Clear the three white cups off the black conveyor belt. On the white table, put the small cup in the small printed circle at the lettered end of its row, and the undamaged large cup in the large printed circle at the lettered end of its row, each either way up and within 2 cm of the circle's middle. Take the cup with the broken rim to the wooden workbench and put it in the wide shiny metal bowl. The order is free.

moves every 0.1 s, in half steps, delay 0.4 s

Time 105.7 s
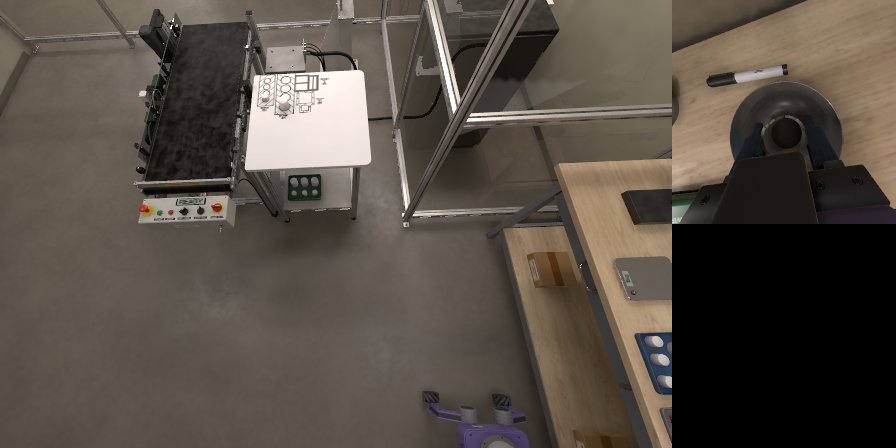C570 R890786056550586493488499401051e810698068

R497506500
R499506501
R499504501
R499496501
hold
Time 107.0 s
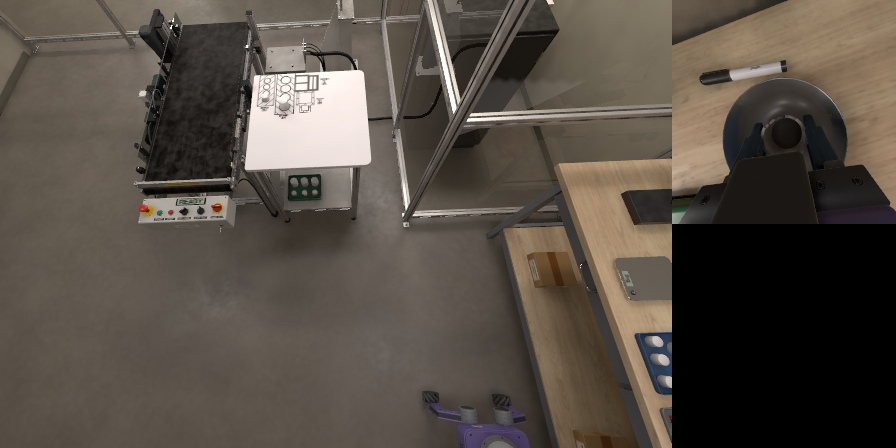C570 R890789056550586493488499401051e810700067

hold
hold
R496484501
R496470501
R492454503
R489442503
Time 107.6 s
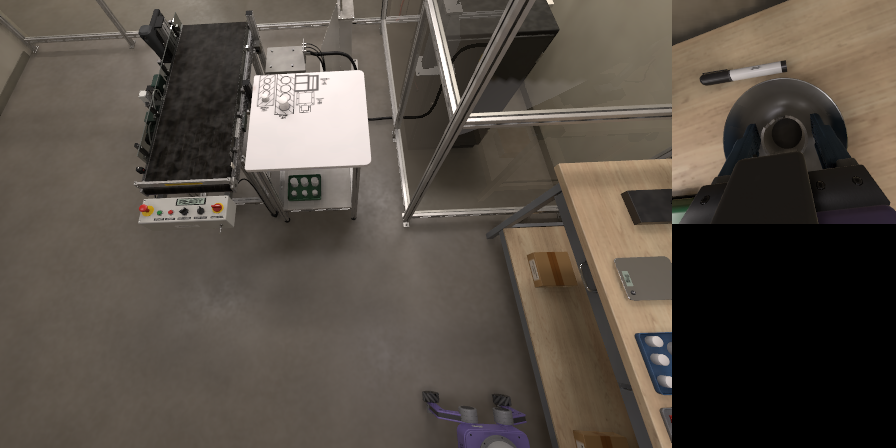C570 R890789056550586493488499401068e810700067

R482434504
R473438504500502500527
R467438504
R460440506
R453448510
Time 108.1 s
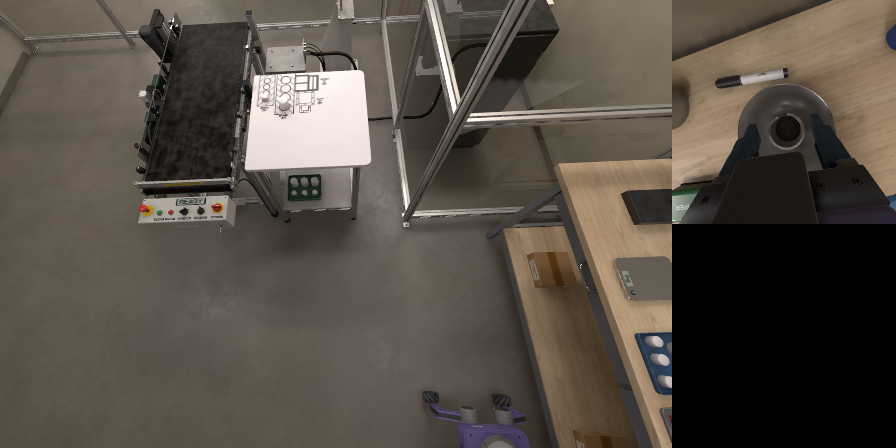C570 R888777056550586493488499401068e807689069

R451452513
R446456514
R442462513
R441466512
R439472513500500503500
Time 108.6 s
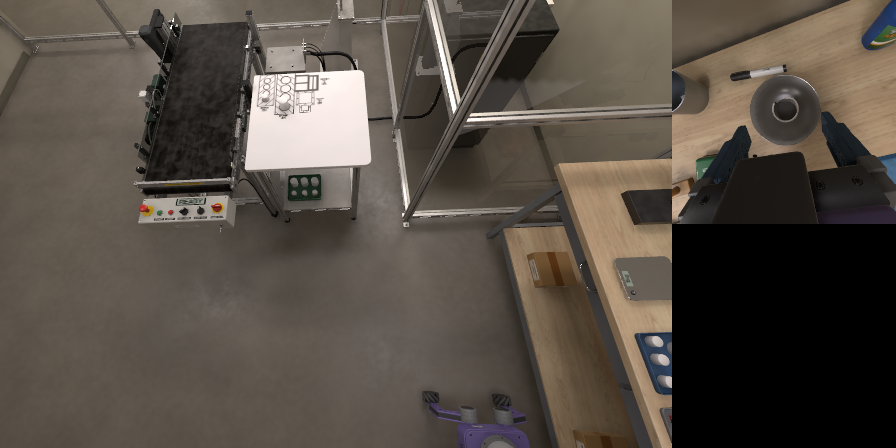C570 R877762058551585492487499401094e799671073

R436474513
R438478514
R439484513
R449486512
R456492507
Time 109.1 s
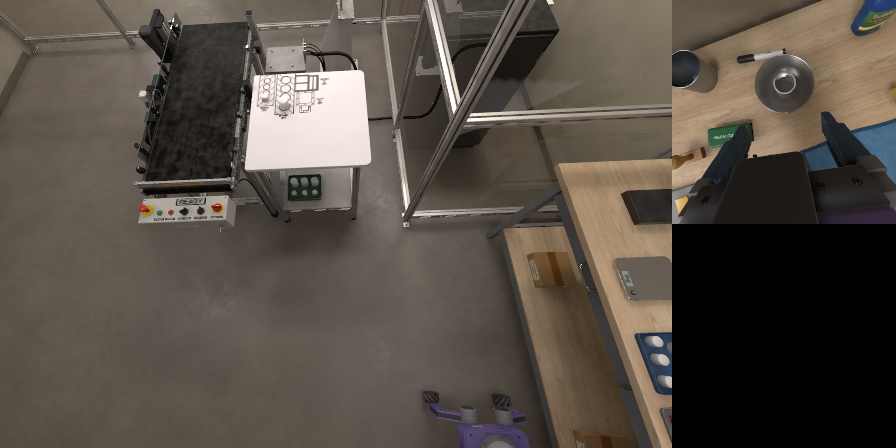C570 R860754062551586493487499401094e788658076

R470492504
R483494503
hold
hold
hold
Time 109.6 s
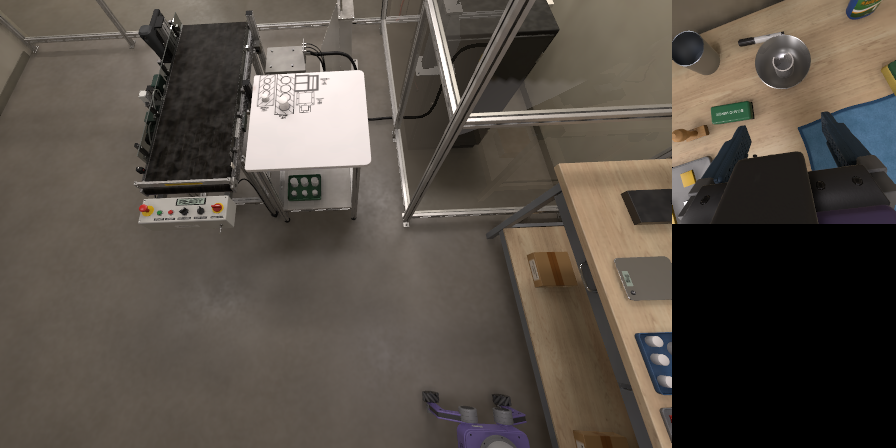C570 R849751064551586492487499401094e779651076

hold
R497498500
hold
R497498500
hold
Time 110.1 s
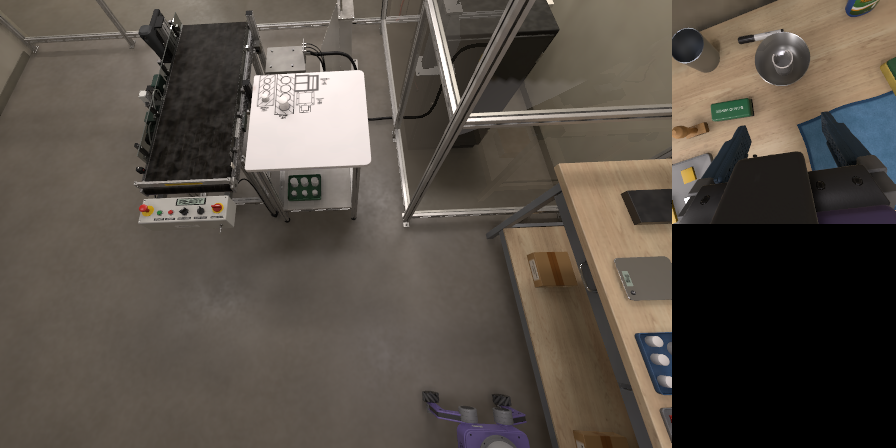C570 R848751064550586492487499401094e779651077

hold
hold
hold
hold
hold
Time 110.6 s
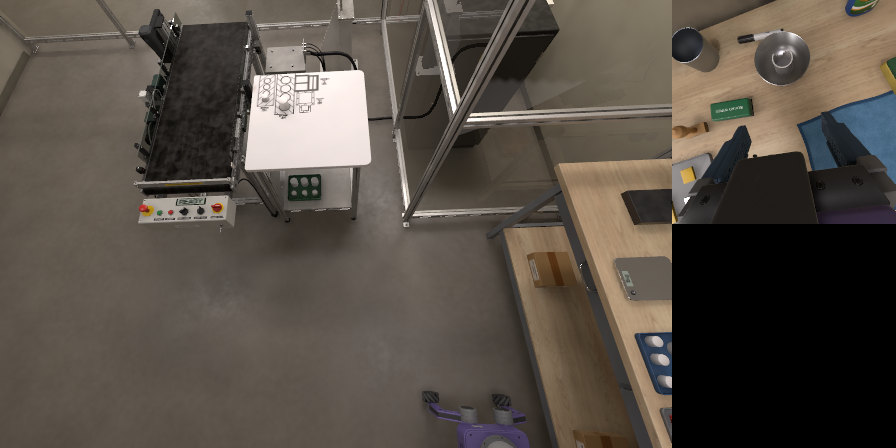C570 R848752064550586492487499401094e779651077

done
